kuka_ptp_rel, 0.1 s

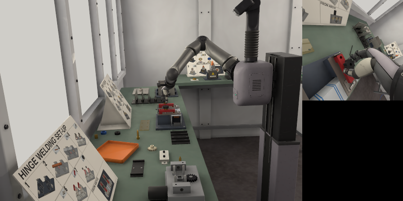R joints 138 37 27 111 -93 -75 130, 481 -251 966, 0 1 -100, 31 -95 -1, 24, tips 14 20 104, 22 57 106, 5 56 105, -8 36 46. Torso joints 772. Base. Camera 508 1406 1403, 4 -97 -25, -100 -2 -5

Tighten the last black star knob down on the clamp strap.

PTP_REL {A1 -2.01, A2 -1.44, A3 0.72, A4 -4.14, A5 4.63, A6 -3.15, A7 4.37}
GRIP(8.8)
SET_middle({middle_x -0.8, middle_y 1.6, middle_z 0.9})
